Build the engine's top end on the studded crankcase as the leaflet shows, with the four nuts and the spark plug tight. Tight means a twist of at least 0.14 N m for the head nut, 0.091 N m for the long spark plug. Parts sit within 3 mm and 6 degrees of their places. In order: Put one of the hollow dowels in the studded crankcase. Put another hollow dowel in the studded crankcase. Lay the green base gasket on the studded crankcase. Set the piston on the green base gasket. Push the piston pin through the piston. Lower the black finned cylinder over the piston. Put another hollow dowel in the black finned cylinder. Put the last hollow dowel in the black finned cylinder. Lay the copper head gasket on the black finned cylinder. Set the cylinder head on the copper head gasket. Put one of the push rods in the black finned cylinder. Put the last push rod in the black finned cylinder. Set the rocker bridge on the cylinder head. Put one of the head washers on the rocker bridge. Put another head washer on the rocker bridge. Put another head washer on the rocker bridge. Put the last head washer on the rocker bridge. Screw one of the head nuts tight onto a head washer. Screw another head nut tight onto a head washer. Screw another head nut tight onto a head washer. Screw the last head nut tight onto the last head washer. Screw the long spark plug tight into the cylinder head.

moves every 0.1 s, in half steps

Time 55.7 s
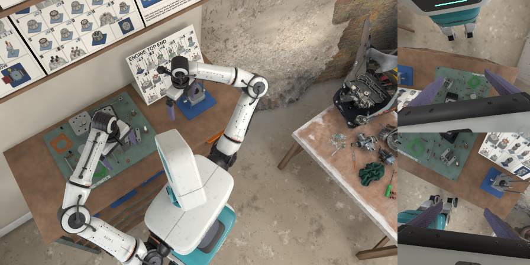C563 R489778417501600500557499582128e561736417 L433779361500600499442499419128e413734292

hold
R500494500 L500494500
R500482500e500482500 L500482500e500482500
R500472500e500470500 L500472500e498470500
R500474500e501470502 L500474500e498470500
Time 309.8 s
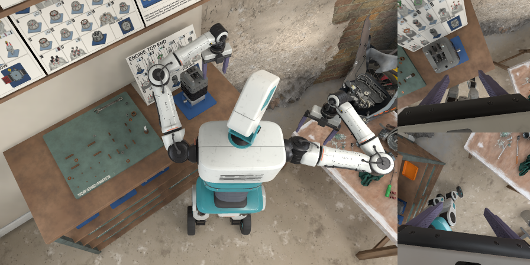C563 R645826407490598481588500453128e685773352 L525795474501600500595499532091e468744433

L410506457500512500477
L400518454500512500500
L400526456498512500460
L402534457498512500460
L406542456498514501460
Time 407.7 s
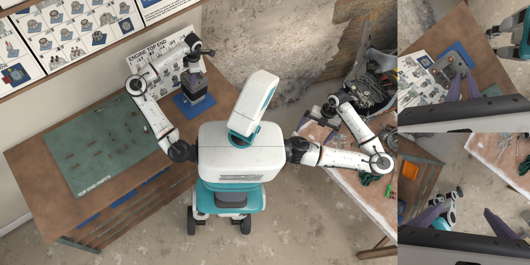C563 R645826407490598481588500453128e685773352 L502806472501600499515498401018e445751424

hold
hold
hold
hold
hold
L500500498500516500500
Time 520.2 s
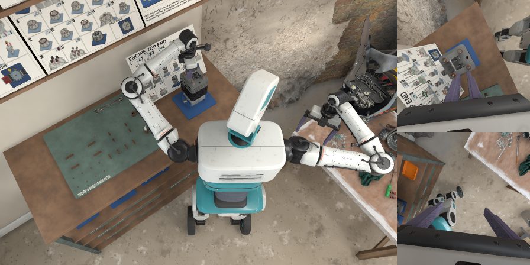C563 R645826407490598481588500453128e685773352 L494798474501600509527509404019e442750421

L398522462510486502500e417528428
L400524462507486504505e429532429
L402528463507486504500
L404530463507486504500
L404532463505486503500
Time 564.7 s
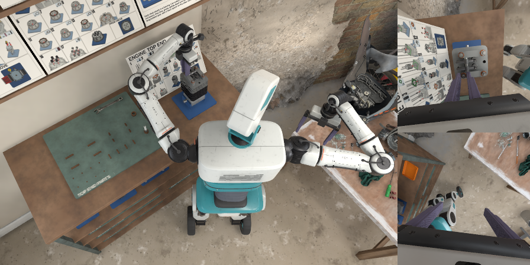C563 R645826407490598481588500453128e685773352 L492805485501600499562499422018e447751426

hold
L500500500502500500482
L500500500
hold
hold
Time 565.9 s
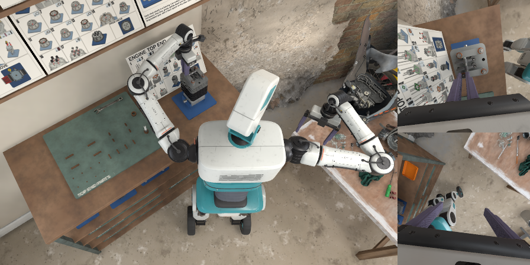C563 R645826407490598481588500453128e685773352 L492805485501600500550499413012e447751426

L501498496500536500500
L501498496500536500500
L501500496500538500500
L501500496500538500500e500498500
L501500496498538500500
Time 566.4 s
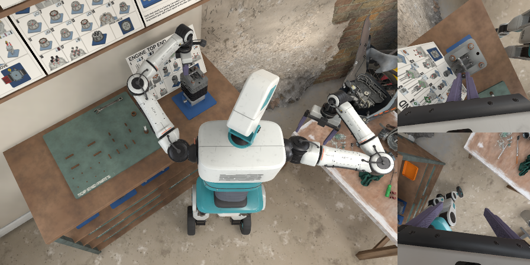C563 R645826407490598481588500453128e685773352 L492805485501600500517500402012e446752426

L501500496498538500500
L501500496498538500500
L501500496500538502500
L501500496500536502500
L500500498498528500500
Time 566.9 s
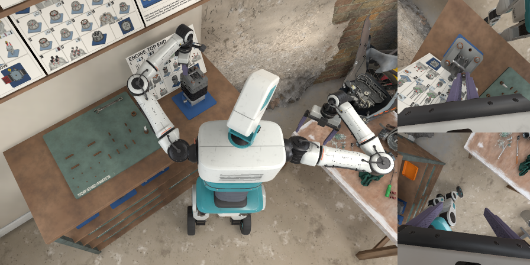C563 R645826407490598481588500453128e685773352 L492805485500600500484500401012e446753427

L500500500500500500500
hold
hold
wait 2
L500500500500500500500
L500500500500510500500
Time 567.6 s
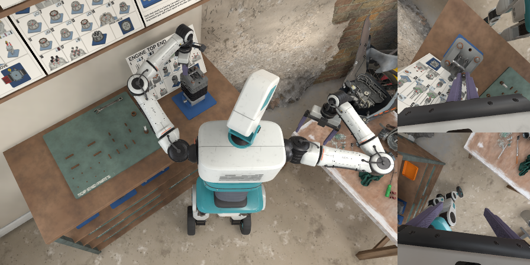C563 R645826407490598481588500453128e685773352 L492805485500600500486500401012e446753427

L500500500500518500500
L500498500500522500500
L500498500500520500500
L500498500500518500500
L500498500500514500500
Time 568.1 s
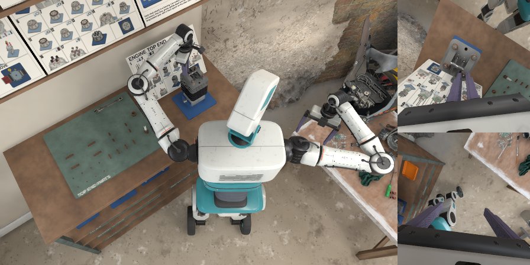C563 R645826407490598481588500453128e685773352 L492805485500600500469500405012e446754427

L500498500500512500500
L500498500502510500500
hold
L500498500500502500500
hold
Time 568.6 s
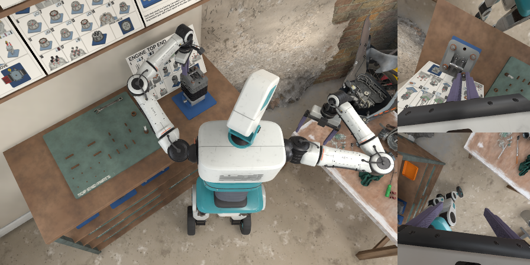C563 R645826407490598481588500453128e685773352 L492805485500600500465500406012e446754427

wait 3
L500496500
hold
hold
L500496500500508500500
L500496500500514500500
L500496500502516500500
L500496500502514500500
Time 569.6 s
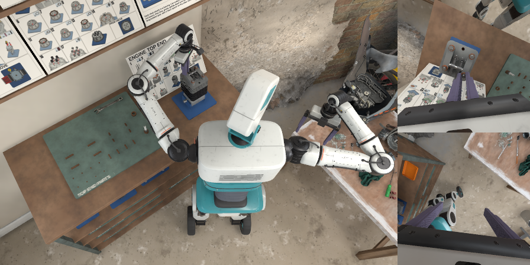C563 R645826407490598481588500453128e685773352 L492805485500600500458500409012e446755427

L500496500500512500500
L500496500500508500500
hold
hold
L500496500500502500514
L500496498500502500507
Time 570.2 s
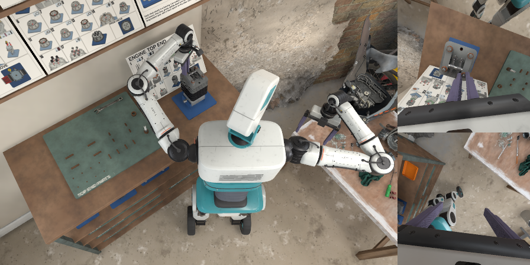C563 R645826407490598481588500453128e685773352 L492805485500600500453500412012e446755427

hold
L500492498
L499482498
L500470498
L502476500
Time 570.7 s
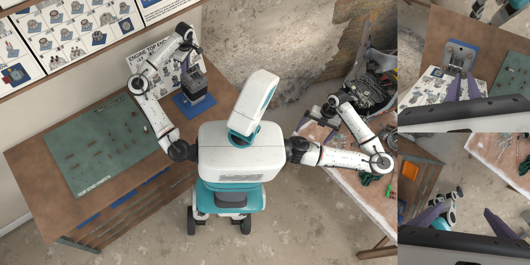C563 R645826407490598481588500453128e685772352 L492801485500600500453500412019e447753427

hold
hold
hold
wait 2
L500502500
hold
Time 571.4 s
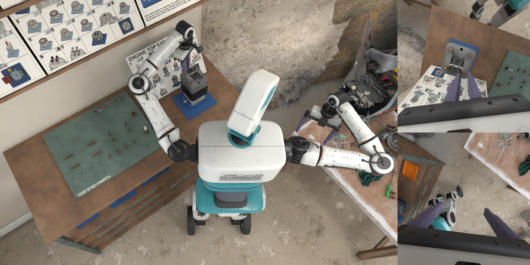C563 R645826407490598481588500453128e685773352 L493800485500600500453500412019e448753427

L498502500
hold
hold
L493486486500494500500
L484476467500488500500
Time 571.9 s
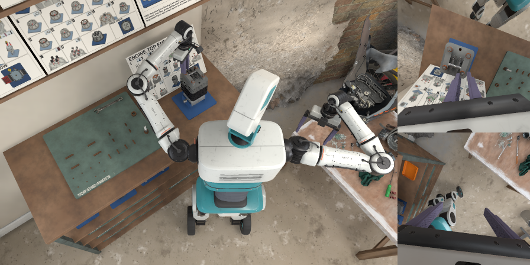C563 R645826407490598481588500453128e685773352 L491798483500600500456500410019e447752426

L466486438500478500500
L453508416500468500505e429506437
L444524410500464500500e423514427
L446530412498462500500
L447536416498462500500
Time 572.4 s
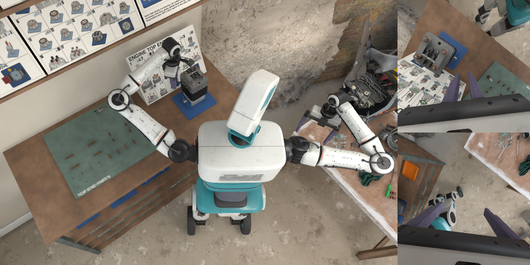C563 R645826407490598481588500453128e685772352 L478802461500600501485501401024e429755410

L446544418498462500500
L445548424498462500500
L441552432498462500500
L440556442498462500500
L440560452498462500505
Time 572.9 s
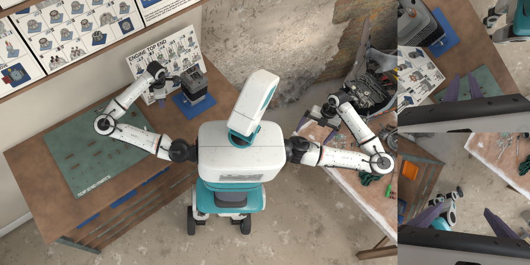C563 R645826407490598481588500453128e685772352 L462816443500600501521501402024e415768389

L435564455498462500500
L431564456498464500500
L429562462498464500500
L432560468500466500505
L446550476500472500497
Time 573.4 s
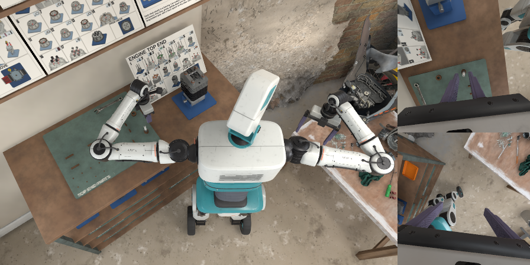C563 R645826407490598481588500453128e685772352 L444834433501600500552500414029e411781367

L463538482500480502500
L478536490500490502500e503516478
L489538493e502516484
L497538497
L498534500
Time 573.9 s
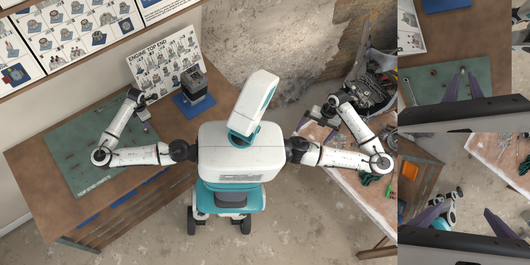C563 R645826407490598481588500453128e685773352 L439844430501600500557500418026e412786360

L500522502
hold
L500500500
hold
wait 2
L500518502
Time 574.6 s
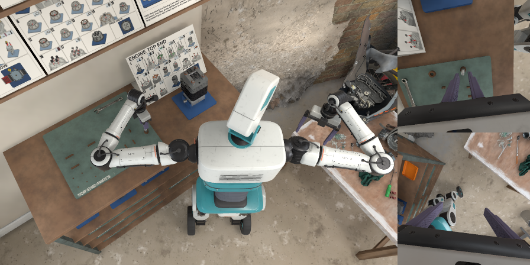C563 R645826407490598481588500453128e685773352 L439846431501600500557500418026e412786360

L497534503498500500500
L495538503
L498530501
L500522500
L500514500
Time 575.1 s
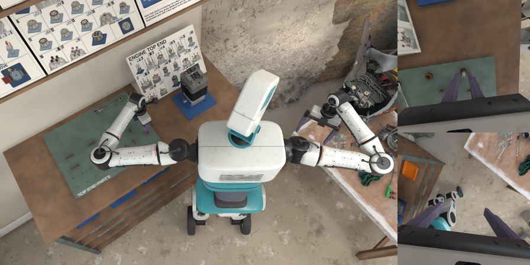C563 R645826407490598481588500453128e685773352 L439854431501600499557499418026e412785361

L500506500
L500502500
L500500500500500500473
hold
hold
hold
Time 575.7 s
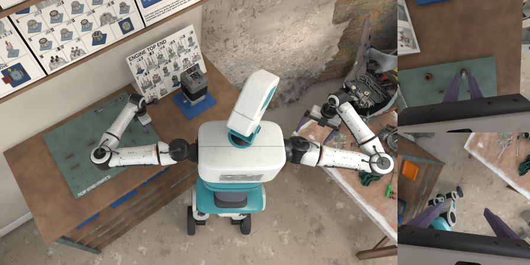C563 R645826407490598481588500453128e685773352 L439855431501600499557499418012e412785361

hold
hold
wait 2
L500468500
L502434500
L508418500
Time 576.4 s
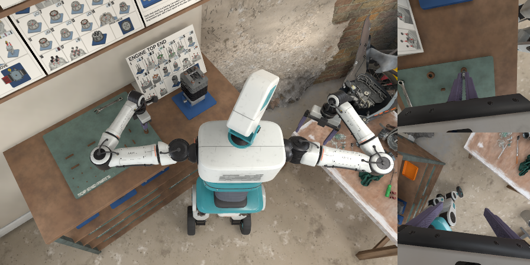C563 R645826407490598481588500453128e685773352 L439848431501600500557499418009e412785361

L517418498500498500500
L539426493500488500500
L563438489498478500500
L584450486498474500500
L596456487500470500500
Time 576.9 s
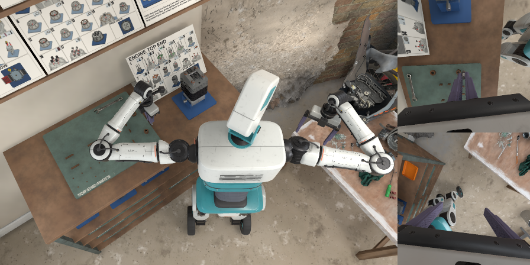C563 R645826407490598481588500453128e685773352 L452829429501600500568500427009e411781369

L597456491500466498500
L596454497499464498500e511444573
L589454508499462498500
L580452520500462498500
L575450537501462496500
